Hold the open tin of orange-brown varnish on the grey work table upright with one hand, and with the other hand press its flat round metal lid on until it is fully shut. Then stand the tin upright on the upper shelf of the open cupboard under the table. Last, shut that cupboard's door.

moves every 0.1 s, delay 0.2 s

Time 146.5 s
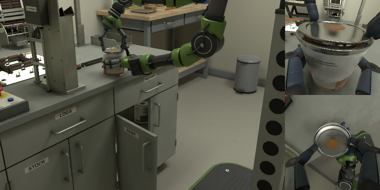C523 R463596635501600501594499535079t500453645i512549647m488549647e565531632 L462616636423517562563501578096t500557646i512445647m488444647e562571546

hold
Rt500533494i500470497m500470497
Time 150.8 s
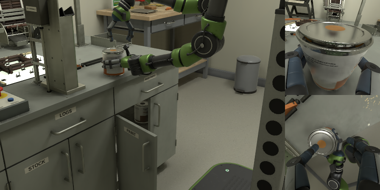C523 R474588643490599509590505544071t500455645i512544647m488544647e578546633 L463616636423518562563500578096t500557646i512445647m488444647e562571546

R562503528518485518500 L548482490
R563505526518484518500 L561489488
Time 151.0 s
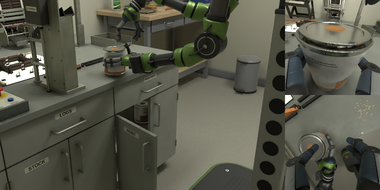C523 R483588649479596517585509552071t500455645i512544647m488544647e590556634 L465612635423518562563500578096t500557646i512445647m488444647e565572544

R564507523519484519500 L567495488501499500500
R565509519519483519500 L569498488
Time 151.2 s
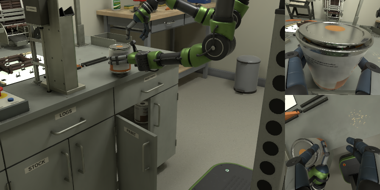C523 R493588654467591524579512560071t500455645i512544647m488544647e603563633 L473610633423518562563500578096t500557646i512445647m488444647e571572540

R566511515519483520500 L569499488
R566512511519483520500 L569499488500499500500
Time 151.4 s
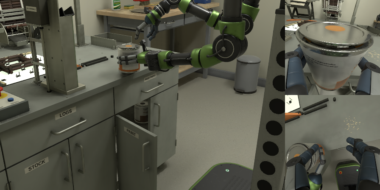C523 R504589658455584530571514569071t500455645i512544647m488544647e618569631 L485610631423518561562500578096t500557646i512445647m488444647e580572534

R566513508519484520500 L563499489
R566514506520484520500 L552499490
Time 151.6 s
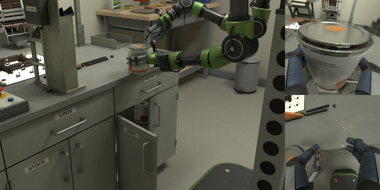C523 R514591661442575533562513577071t500455645i512544647m488544647e633572628 L496610629423517561562500579096t500557646i512445647m488444647e586571527

R564514505519484520500 L536499493
R560514505518485519500 L520499496
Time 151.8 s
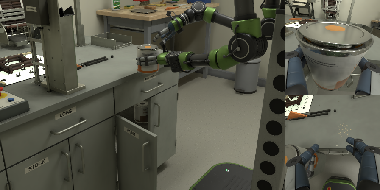C523 R525593662431564534553511584071t500455645i512544647m488544647e647572623 L507610627422518560561500579096t500557646i512445647m488444647e590569520

R551511504515488517500
R539508502512491513500
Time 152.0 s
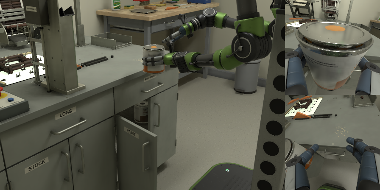C523 R536595663421552534543507590071t500455645i512544647m488544647e658571616 L513610626422518560561500579096t500557646i512445647m488444647e591567514

R526504501508494509500
hold
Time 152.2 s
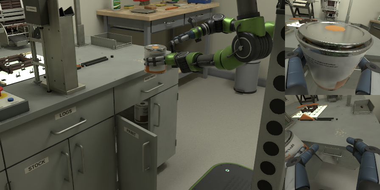C523 R544597664414541532536503593071t500455645i512544647m488544647e663569608 L514610626422517560561500579096t500557646i512445647m488444647e591567513

hold
hold
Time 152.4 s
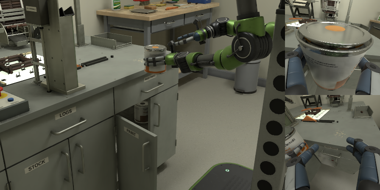C523 R548598664411535530533501594071t500455645i512544647m488544647e664567604 L514610626422517560561500579096t500557646i512445647m488444647e591567513

hold
hold
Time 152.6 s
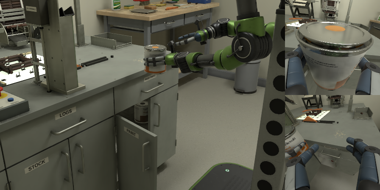C523 R549598664411534530532501595071t500455645i512544647m488544647e664567603 L514610626422517560561500579096t500557646i512445647m488444647e591567513

R501500499
hold
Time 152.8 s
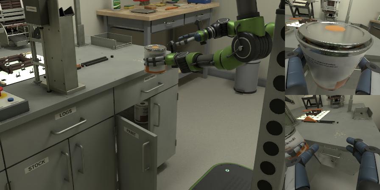C523 R549598664411534530532501595071t500455645i512544647m488544647e664567603 L514610626422517560561500579096t500557646i512445647m488444647e591567513

R501502499e500503500 L501501499e500503499
R501506500e500507500 L501505499e500507499
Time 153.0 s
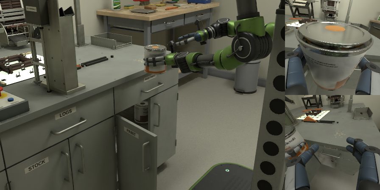C523 R549598664411534530532501595071t500455645i512544647m488544647e664567603 L514610626422517561561500579096t500557646i512445647m488444647e591567513

R501510500e500511500 L501509499e500511499
R501514500e500515500 L501513500e500515499
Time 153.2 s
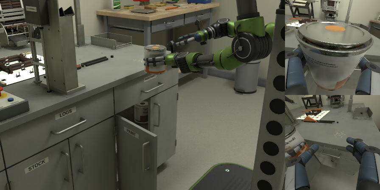C523 R549598664411534530532501595071t500455645i512544647m488544647e664567603 L514610626422517561561500579096t500557646i512445647m488444647e591567513

R501518499e500519500 L501516500e500518499
R501522499e500523500 L501521500e500523499
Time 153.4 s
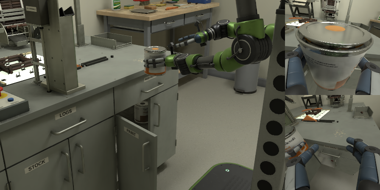C523 R549600664411534530532501595071t500455645i512544647m488544647e664569603 L514612626422517560561500579096t500557646i512445647m488444647e591569513

R501525499e500526500 L502524499e500525499
R501529500e500527500 L502528499e499527500
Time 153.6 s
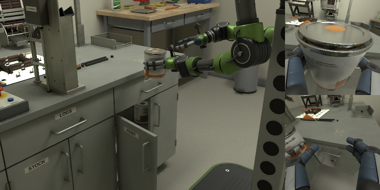C523 R549603664411534530532501595071t500455645i512544647m488544647e664572603 L514616626422517560561500579096t500557646i512445647m488444647e591572513

R501532500e499527501 L502531499e499527501
R501530500e499527501 L501529500e499527501
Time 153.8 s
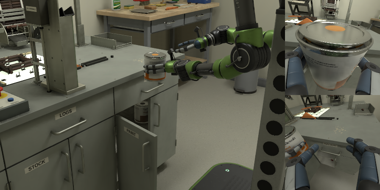C523 R549608664411534530532501595071t500455645i512544647m488544647e664576603 L514620626422517560561500579096t500557646i512445647m488444647e591576513

R501529499e500527500 L501528500e499527501
R501526499e500527500 L501525500e500527500
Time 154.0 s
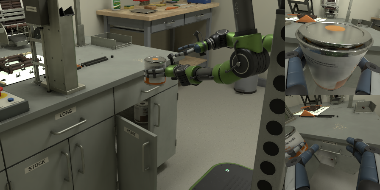C523 R549614664411534530532501595071t500455645i512544647m488544647e664581603 L514626626422517560561500579096t500557646i512445647m488444647e591580513

R501526499e500527500 L501525499e500527499
R501525500e500527500 L501524499e500527499
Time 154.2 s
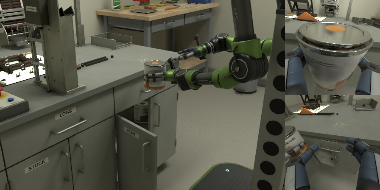C523 R549618664411534530532501595071t500455645i512544647m488544647e664585603 L514631626422517560561500579096t500557646i512445647m488444647e591585513

R501526500e500527500 L501525499e500527499
R501527500e500527500 L501526500e500527499
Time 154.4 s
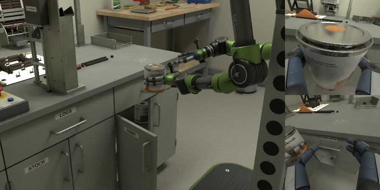C523 R549623664411534530532501595071t500455645i512544647m488544647e664590603 L514635626422517561561500579096t500557646i512445647m488444647e591590513

R500526499e500527500 L501525500e500527499
R500527499e500527500 L501525500e500527499
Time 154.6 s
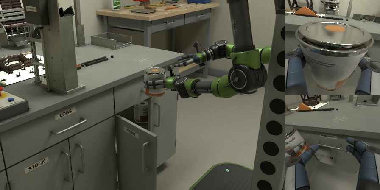C523 R549627664411534530532501595071t500455645i512544647m488544647e664594603 L514640626422517560561500579096t500557646i512445647m488444647e591594513

R501526499e500527500 L501524499e500527499
R501527500e500527500 L501526499e500527499
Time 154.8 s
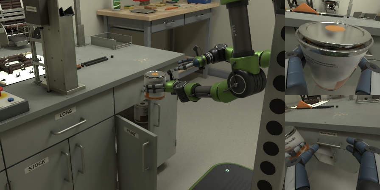C523 R549632664411534530532501595071t500455645i512544647m488544647e664599603 L514644626422517560561500579096t500557646i512445647m488444647e591599513

R501526500e500527500 L501525499e500527499
R501526500e500527500 L501525500e500527499
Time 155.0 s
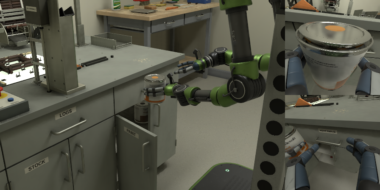C523 R549637664411534530532501595071t500455645i512544647m488544647e664604603 L514649626422517560561500579096t500557646i512445647m488444647e591603513

R501527499e500527500 L501525500e500527499
R501526499e500527500 L501525500e500527499
